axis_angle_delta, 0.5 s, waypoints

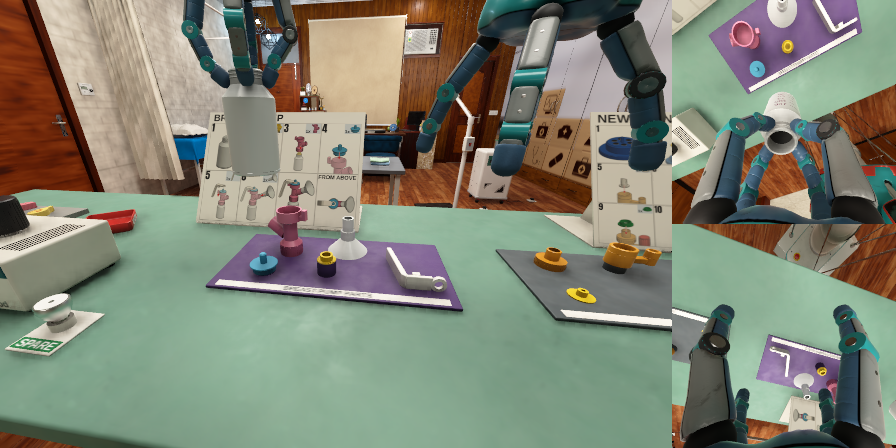R 414 63 233, 0 0 -100, 0 100 0, 126, tips 0 -73 123, 72 0 123, 0 72 123, -72 0 123. L 349 305 294, 0 0 -100, 71 -71 0, 28, tips 0 18 123, 22 0 123, 0 -23 123, -19 0 123. Base. Head 36 23. Camera 152 54 258, 75 53 -39, 58 -81 0

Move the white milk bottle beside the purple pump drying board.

right position: 0.2 -4.2 -2.6; rotation: 0.84 -0.08 -0.53 18.4; gripper: 10.1; thumb: 0.0 1.6 -0.1; index: -1.7 0.0 -0.1; middle: 0.0 -1.7 -0.1; ring: 1.7 0.0 -0.1
left position: 2.5 -6.1 -4.4; rotation: -0.01 0.00 -1.00 21.1; gripper: 1.3; thumb: 0.1 -1.2 -0.6; index: -2.2 -0.6 -1.1; middle: 0.6 2.3 -1.1; ring: 1.1 -0.6 -0.5
base: 0.1 0.0 -0.3
head: -0.1 0.0
